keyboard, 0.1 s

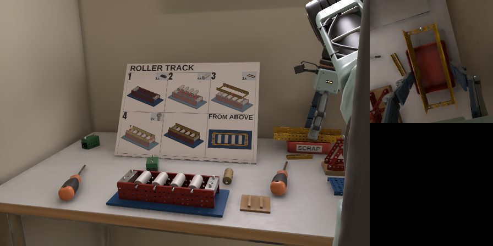R 373 284 945, -20 98 5, 24 0 97, 88. Base. Camera 347, -1 26 97, 100 3 0

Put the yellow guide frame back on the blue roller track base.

> x28
